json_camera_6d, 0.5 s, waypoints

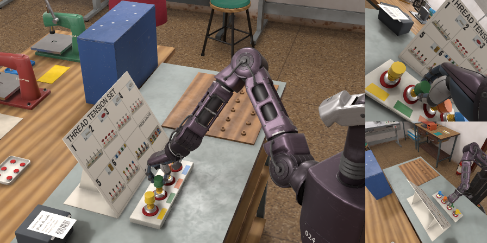R -74 179 1584, 2 83 56, -93 -19 31, 22, tips 11 21 104, 20 56 105, 5 55 104, -8 35 48, -18 34 43. Base. Camera 1127, -2 -82 -57
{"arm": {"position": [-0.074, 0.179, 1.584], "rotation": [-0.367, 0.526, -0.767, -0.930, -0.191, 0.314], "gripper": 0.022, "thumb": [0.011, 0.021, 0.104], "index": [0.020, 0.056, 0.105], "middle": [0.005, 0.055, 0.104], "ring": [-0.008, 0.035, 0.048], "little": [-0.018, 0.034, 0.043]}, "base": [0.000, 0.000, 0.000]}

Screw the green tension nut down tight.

{"arm": {"position": [-0.074, 0.180, 1.582], "rotation": [-0.896, 0.259, -0.361, -0.444, -0.501, 0.743], "gripper": 0.008, "thumb": [0.012, 0.025, 0.104], "index": [0.020, 0.055, 0.105], "middle": [0.005, 0.055, 0.104], "ring": [-0.008, 0.035, 0.048], "little": [-0.018, 0.035, 0.043]}, "base": [0.000, 0.000, 0.000]}
